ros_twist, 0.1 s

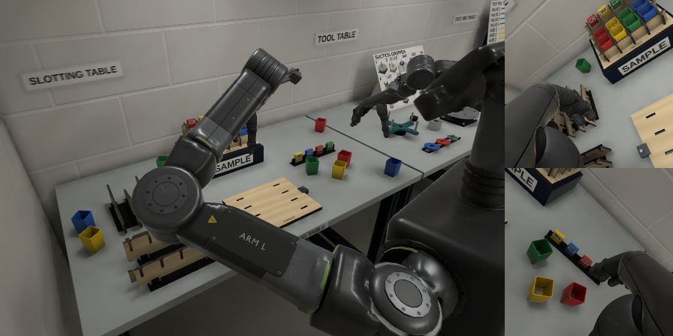R 425 -364 203, 0 0 -100, 100 0 0, 96, tips 15 -12 123, 21 106 124, 4 106 125, -13 107 122, -28 104 102. L 509 93 274, 0 0 -100, -100 4 0, 58, tips 15 -9 124, 24 -82 126, 6 -84 125, -10 -40 66, -22 -39 60. Base. Camera -41 518 634, 65 -55 -53, -65 -76 -1

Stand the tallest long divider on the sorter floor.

right_twist: {linear: {x: 0.000, y: 0.000, z: 0.000}, angular: {x: 0.00, y: 0.00, z: 0.00}}
right_gripper: {position: 0.096}
right_thumb: {thumb_x: 0.000, thumb_y: 0.000, thumb_z: 0.000}
right_index: {index_x: 0.000, index_y: 0.000, index_z: 0.000}
right_middle: {middle_x: 0.000, middle_y: 0.000, middle_z: 0.000}
right_ring: {ring_x: 0.000, ring_y: 0.000, ring_z: 0.000}
right_little: {little_x: 0.000, little_y: 0.000, little_z: 0.000}
left_twist: {linear: {x: 0.052, y: 0.178, z: -0.143}, angular: {x: 0.04, y: 0.01, z: -0.11}}
left_gripper: {position: 0.038}
left_thumb: {thumb_x: -0.001, thumb_y: -0.017, thumb_z: 0.000}
left_index: {index_x: -0.002, index_y: 0.051, index_z: -0.001}
left_middle: {middle_x: 0.000, middle_y: 0.041, middle_z: 0.000}
left_ring: {ring_x: 0.000, ring_y: 0.000, ring_z: 0.000}
left_little: {little_x: 0.000, little_y: 0.000, little_z: 0.000}
cmd_vel: {linear: {x: 0.000, y: 0.000}, angular: {z: 0.00}}
